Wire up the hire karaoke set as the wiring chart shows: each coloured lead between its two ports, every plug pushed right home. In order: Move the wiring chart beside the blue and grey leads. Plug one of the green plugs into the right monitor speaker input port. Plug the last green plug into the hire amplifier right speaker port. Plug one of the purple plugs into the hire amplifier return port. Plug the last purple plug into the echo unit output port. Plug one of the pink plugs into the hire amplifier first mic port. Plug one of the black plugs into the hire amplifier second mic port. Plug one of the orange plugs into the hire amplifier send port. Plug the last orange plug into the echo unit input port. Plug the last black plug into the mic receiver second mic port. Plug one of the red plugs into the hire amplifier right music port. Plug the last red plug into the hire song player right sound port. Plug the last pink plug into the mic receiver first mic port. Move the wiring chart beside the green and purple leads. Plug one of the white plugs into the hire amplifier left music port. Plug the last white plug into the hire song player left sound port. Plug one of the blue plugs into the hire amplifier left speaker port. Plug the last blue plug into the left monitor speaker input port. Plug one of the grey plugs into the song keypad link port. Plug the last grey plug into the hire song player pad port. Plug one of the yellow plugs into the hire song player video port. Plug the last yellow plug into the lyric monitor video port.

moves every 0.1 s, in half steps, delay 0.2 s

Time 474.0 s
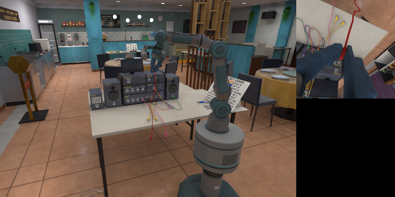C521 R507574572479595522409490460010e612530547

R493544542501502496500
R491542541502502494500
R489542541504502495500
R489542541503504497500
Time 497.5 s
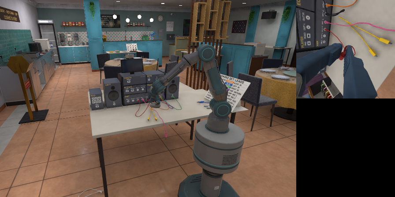C521 R503638595478570568512571431010e593535547

R492490539493524523500
R493494542492524523500
R493496541491524523500
R493498539492524523500
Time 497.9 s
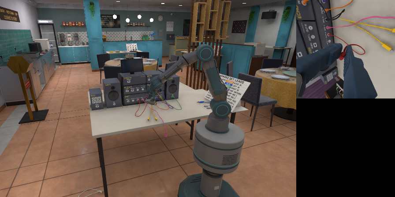C521 R500635604478571567488566426010e592536549

R494500538494524521500
R495498540493526522500
R495498540492526522500
R496496540491524522500
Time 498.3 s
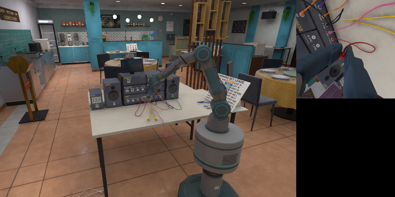C521 R498636612479572566465558426010e590537553

R494498539492524523500
R495500539492524522500
R493498541492524520500
R495496537492526521500
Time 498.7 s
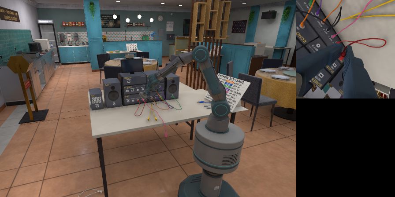C521 R497636621480573565443545432010e588538556

R495496536492526523500
R495498536492524521500
R494496538493524523500
R495496538492524523500
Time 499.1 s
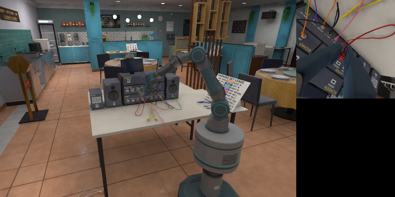C521 R495636630480574564425531442010e585540560

R493496539492526522500
R494498540493524521500
R495500540493522520500
R495502543494520520500
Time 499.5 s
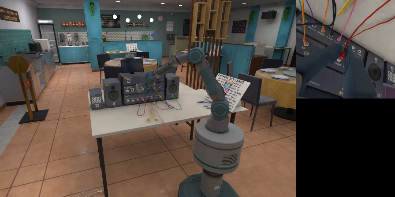C521 R493636638480575563412515455010e583541564

R496508548495516513500
R496512556496512509500
R499518566
R498520571
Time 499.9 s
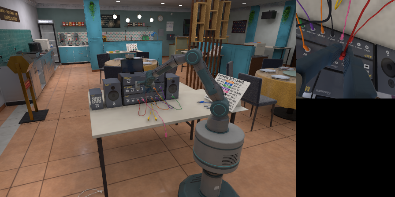C521 R492638648480576562406502467010e580544569

R497520566
R495516553
R496506530
hold
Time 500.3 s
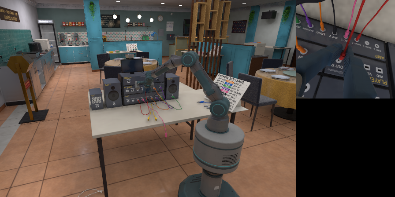C521 R491643663480576562405501469010e576549577

hold
R503496497
hold
hold
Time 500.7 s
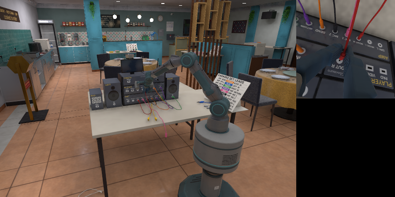C521 R490644665480576562405501469010e575551579

R499500508
R494502517
R495502513
hold
hold
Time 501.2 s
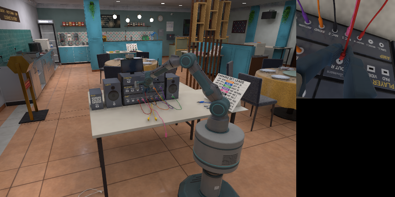C521 R489645668480576562405501469010e574552581

hold
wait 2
R503496503
R504496506
R504496508499502502500
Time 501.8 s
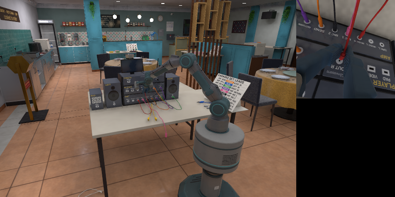C521 R489644668480576562405501469010e574553581

R502494507
R500494506
R501496504
R500496506
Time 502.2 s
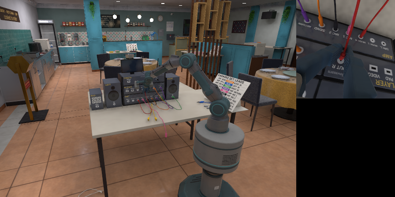C521 R489644669480576562405500470010e574553582

R500494506
R500496506
R499496508
hold
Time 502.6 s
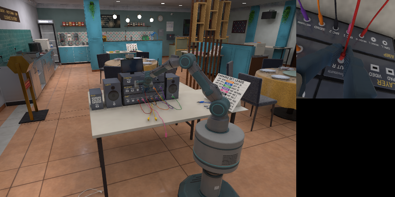C521 R489644670480576562405500470010e573554582

R503496503
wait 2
R503498503
R504498508
R503498509
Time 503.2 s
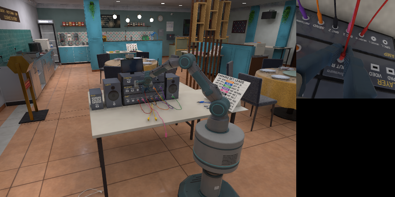C521 R488644671480576562405500469010e573554583

R506498508
R506498508
R505498510
R504498514
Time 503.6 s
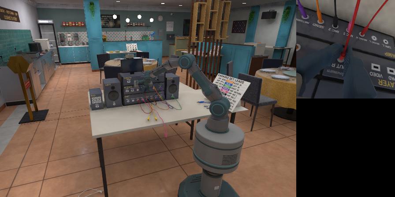C521 R488644672480576562405500469010e573555583

R504500514
R504500514
R504500512
hold
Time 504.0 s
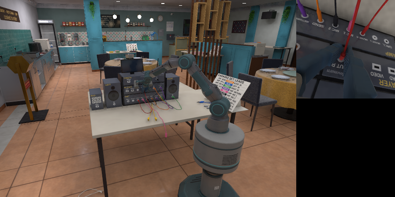C521 R488644673480576562405500469010e572555584

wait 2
R506500506
R508500503
R509498499
R509498497
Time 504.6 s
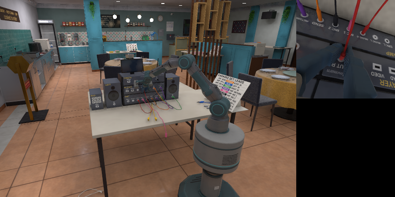C521 R487644674479576562405500469010e572556584

hold
hold
R509498497501502498515
R509498497501502498508
hold
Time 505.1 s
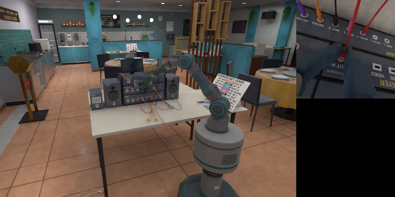C521 R488644674479576562405500469010e573555584

hold
hold
R507496498
R506494496
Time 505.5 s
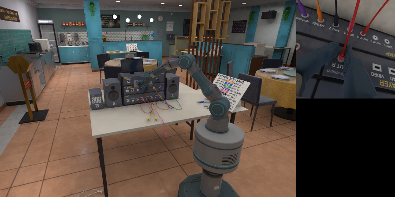C521 R488644673480576562405500469018e573555584

R505490491
R508484482
R513476475
R513476475
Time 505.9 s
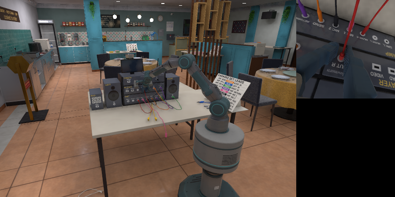C521 R488644673480576562405501469018e573555583

R510484484
R504494495
hold
hold
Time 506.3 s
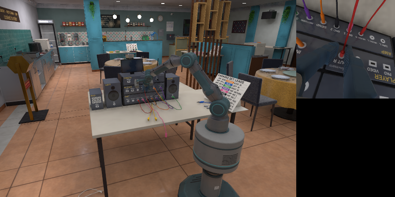C521 R489640669480576562405501469018e575552580

R504480489
R506462475
R511446455501496496500
R513446441503488491500
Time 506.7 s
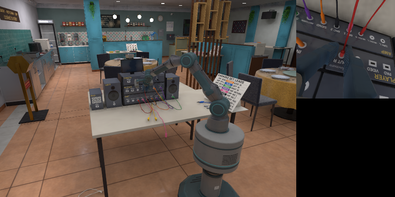C521 R489639668480576562405501469018e575551580

R516448431507482488500
R520454428509478484500
R520462430508474480500
R524474435509474478500
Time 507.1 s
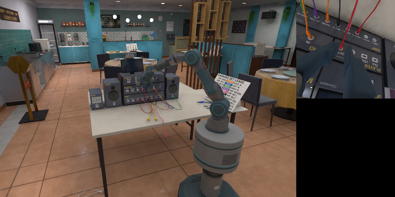C521 R492629657480575563408507462018e582544572

R526488441510474477500
R526496444508474477500
R525500449507476478500
R525500453508476477500
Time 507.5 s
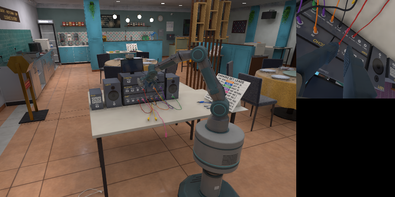C521 R496623643479573565419523447018e589539564

R523502453508476479500
R523504451509476478500
R524504452508474477500
R524504450507474477506
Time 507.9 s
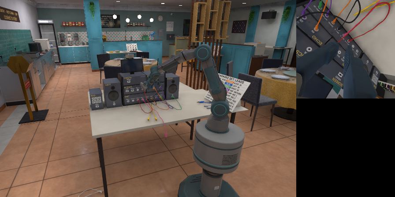C521 R501624633479573565435539435018e594536559

R523504449509476477500
R522506448508476478500
R521504449508476477500
R522502451509476478500
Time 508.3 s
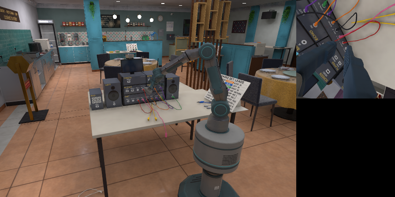C521 R505625623478572566455553428023e599534555

R520502450508474478500
R519504447507474478500
R520508450509476477500
R522512455510476477500
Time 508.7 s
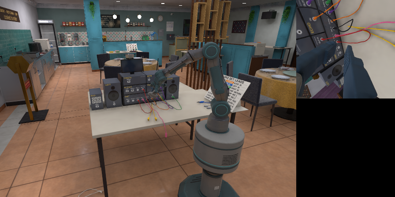C521 R509626613478571567479563426024e603532551

R526518459509476477500
R527522462509476475500
R528524461510478476500
R527526461509478476500
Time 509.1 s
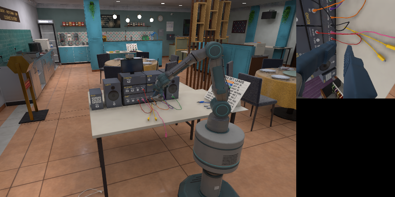C521 R513629603477570568503570429024e606531548

R527526462508476475500
R526526464509476476500
R526526464509476478500
R528528465509478477500
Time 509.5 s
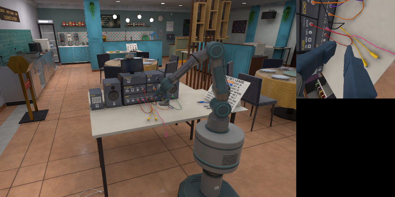C521 R519635595478569569528572437024e607531546

R527528465509478475500
R527530463510478475500
R527528462510476477500
R525528464509476477500
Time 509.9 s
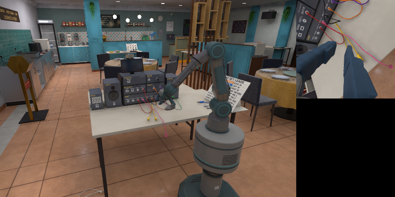C521 R524641588478568570550570449024e606531544

R526526464509478476500
R525526462509478475500
R526526463509476476500
R525528464510476477500
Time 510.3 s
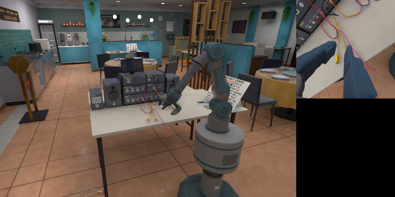C521 R529648580477566571569563464024e603532542

R527530466510476476500
R528530466508478476500
R525532468509478475500
R518536469508478476500
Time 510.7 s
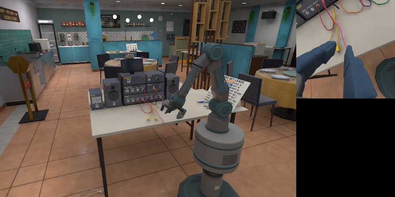C521 R534654573476565572584551482024e600533538

R515546472507478475500
R513552475509478476500
R511556478508476475500
R508558480507476474500
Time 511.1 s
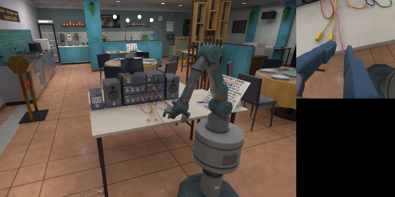C521 R538662566476564573593536500024e594536533

R508562483507478475500
R505564484507478476500
R505560488507480478500
R501554492504484480500
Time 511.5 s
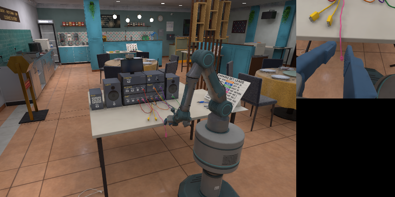C521 R539675562475564573597517518024e581543525

R499544496503488484500
R500532498502492490500
R502518501
hold
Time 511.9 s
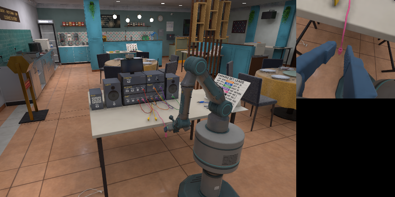C521 R539687560476564573595502530024e570552519

hold
hold
R501506504
R499514508
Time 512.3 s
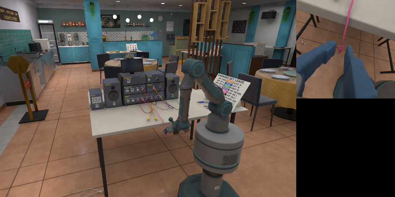C521 R539689560476564573595500532024e567554518

R498524514
R496528518
R493530521500498500500
R491528522
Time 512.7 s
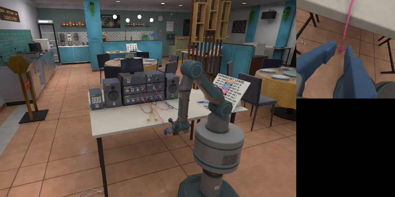C521 R539692562476564573595501532024e564557518

R493526521
R495520520498500499500
R499514515
R499506510500500500497
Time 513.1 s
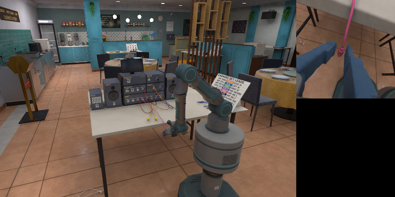C521 R537699566475564572595500532024e557563520

R499502504
R497500501
R497498501
hold
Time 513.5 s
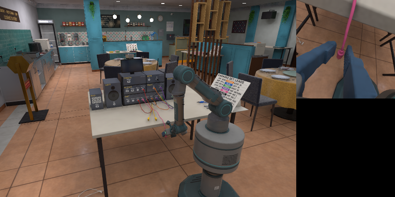C521 R536701568475565572595500532023e555565522

R500496500
R500498500500500500496
hold
hold
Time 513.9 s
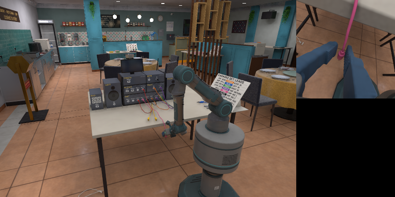C521 R536701569476565572595500532021e555565522

R503498499500500500483
hold
hold
hold
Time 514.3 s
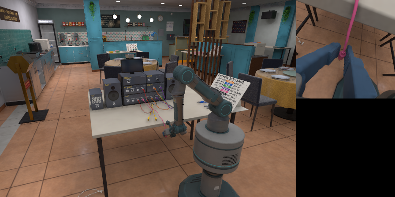C521 R536701569476565572595500532014e554565522

hold
hold
R503480497
R504460493
R508438488499502502500
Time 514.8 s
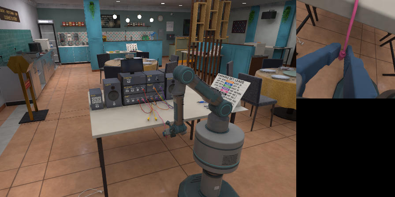C521 R536701568476565572595500532013e555565522

R510428489499504504500
R508424490497508509500
R507426492496512513500
R504430495495518519500
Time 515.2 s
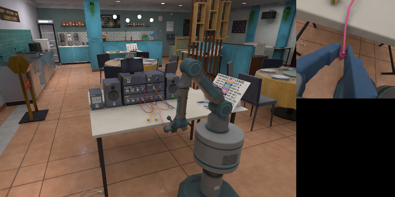C521 R537688566475565572595502531013e565554523

R501436496495520523500
R500440498494522525500
R500440500492522525500
R500438502492522526500
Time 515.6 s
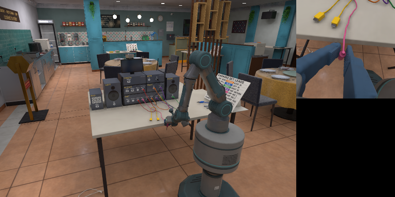C521 R537674565475565572597517518013e580543527

R498438504492524525500
R493442509492524525500
R489446517491524525500
R490452528492524523500
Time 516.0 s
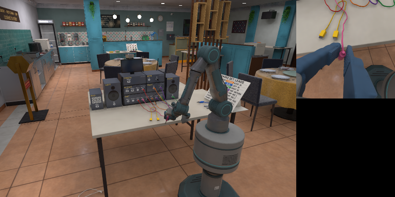C521 R537662565475565572593536500013e593536532

R488456536492522524500
R483456540492522526500
R483454540492524524500
R484454540491524524500
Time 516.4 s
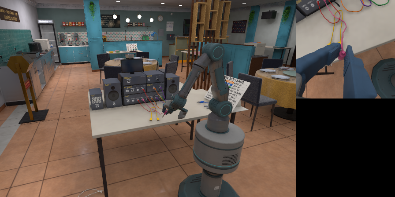C521 R534652572476566571584551482013e602533538

R485454539491524523500
R487454540491524524500
R486454540492524525500
R486456538492522524500
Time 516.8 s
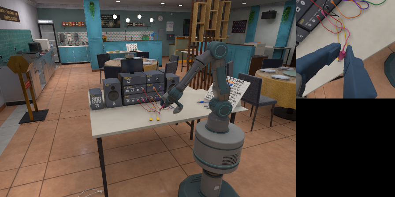C521 R530643580478567571570562463013e608531542

R486456534490522524500
R486456533491524525500
R485454537491524524500
R485456541492522524500
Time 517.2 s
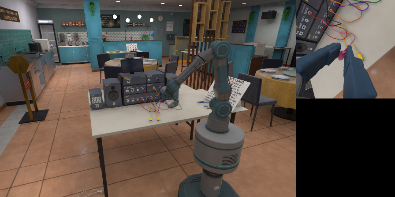C521 R527634588477568570550569448013e614530545

R485458540490522525500
R484456537491524525500
R481454533491524525500
R482456536493524523500
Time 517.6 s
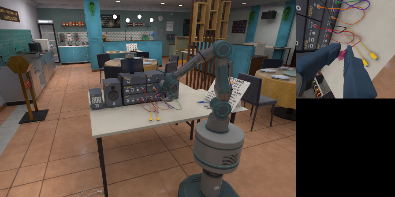C521 R523626597477570568528572436013e617529546

R486460540492524523500
R486464540491524522500
R488468536492524525500
R490478533493524523500
